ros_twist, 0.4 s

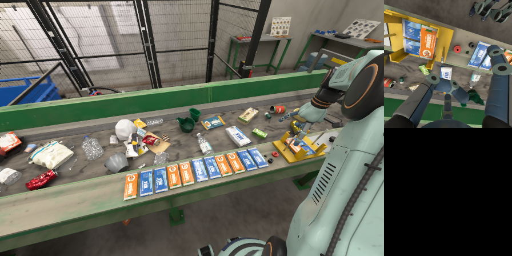R 372 -384 171, 0 2 -100, 25 97 2, 117, tips 0 26 96, 75 43 145, -76 43 145. Base. Camera 51 192 639, 69 -16 -71, -22 -97 0

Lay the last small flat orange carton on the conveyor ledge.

twist: {linear: {x: 0.001, y: -0.249, z: -0.009}, angular: {x: -0.01, y: -0.02, z: 0.53}}
gripper: {position: 0.117}
thumb: {thumb_x: 0.000, thumb_y: 0.003, thumb_z: 0.004}
index: {index_x: 0.000, index_y: 0.000, index_z: 0.000}
middle: {middle_x: 0.000, middle_y: 0.000, middle_z: 0.000}
cmd_vel: {linear: {x: 0.000, y: 0.000}, angular: {z: 0.000}}
